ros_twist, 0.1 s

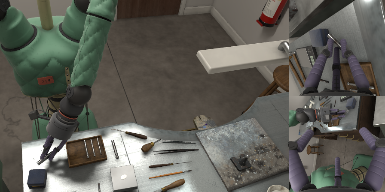R 390 -228 230, 65 58 -49, 50 -81 -29, 102. L 594 -67 42, 29 -52 -80, -95 -9 -28, 19. Camera 1108 7 873, -61 29 -74, 31 95 11

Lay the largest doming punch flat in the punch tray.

right_twist: {linear: {x: 0.000, y: 0.000, z: 0.000}, angular: {x: 0.00, y: 0.00, z: 0.00}}
right_gripper: {position: 0.102}
left_twist: {linear: {x: -0.001, y: 0.035, z: 0.045}, angular: {x: -0.16, y: 0.07, z: 0.65}}
left_gripper: {position: 0.011}
